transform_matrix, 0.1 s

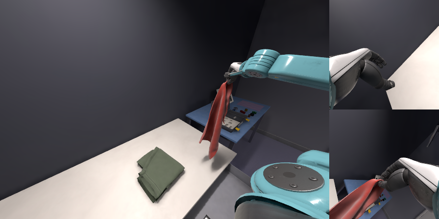R 336 -676 1462, 37 -44 -82, 53 -63 57, 0, tips 15 41 123, 21 56 125, 4 55 125. L 484 316 1283, 26 -4 -96, -95 17 -26, 56, tips 15 -11 125, 22 -82 125, 4 -83 125. Base. Head -38 28. Camera 91 -56 1600, 70 -54 -47, -62 -79 0
right matrix: 0.767 0.528 0.365 0.336 0.642 -0.629 -0.438 -0.676 -0.001 0.570 -0.821 1.462; gripper: 0.000; thumb: 0.015 0.041 0.123; index: 0.021 0.056 0.125; middle: 0.004 0.055 0.125
left matrix: -0.176 -0.949 0.260 0.484 -0.984 0.170 -0.044 0.316 -0.003 -0.264 -0.965 1.283; gripper: 0.056; thumb: 0.015 -0.011 0.125; index: 0.022 -0.082 0.125; middle: 0.004 -0.083 0.125
base: 0.000 0.000 0.000
head: -0.664 0.489

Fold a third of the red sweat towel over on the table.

right matrix: 0.767 0.528 0.366 0.336 0.642 -0.629 -0.438 -0.676 -0.001 0.570 -0.821 1.462; thumb: 0.017 0.057 0.116; index: 0.020 0.044 0.120; middle: 0.005 0.049 0.122
left gripper: 0.057; thumb: 0.015 -0.012 0.125
